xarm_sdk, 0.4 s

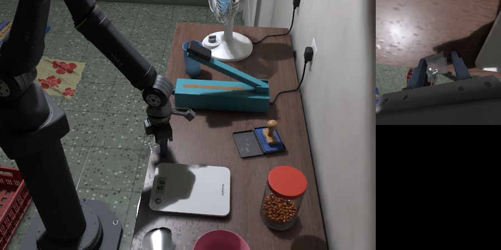R 399 268 833, -1 0 -100, 93 -38 -1, 53. Camera 1104 -221 1759, -55 46 -70, 64 77 0
arm.set_servo_cartesian([398.9, 268.2, 832.7, -179.5, 0.0, 67.9])
arm.set_gripper_position(411)

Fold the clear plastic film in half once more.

arm.set_servo_cartesian([401.4, 271.4, 829.7, -179.8, 0.1, 68.0])
